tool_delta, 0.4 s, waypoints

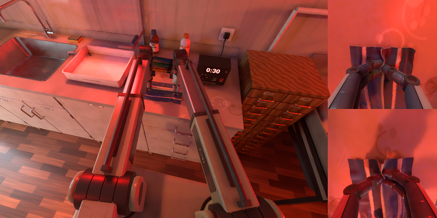R 77 690 612, 0 100 -3, -20 -3 -98, 0, tips 0 -7 142, 12 8 144, -12 8 144. L -90 690 646, 0 100 -2, 25 2 97, 0, tips 0 6 143, 12 -7 145, -12 -7 145. Camera 1615, 0 82 57, 100 0 0

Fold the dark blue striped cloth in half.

R499500479501500500500t500500500i500500500m500500500 L500500479499500500500t500497499i500501500m500502500
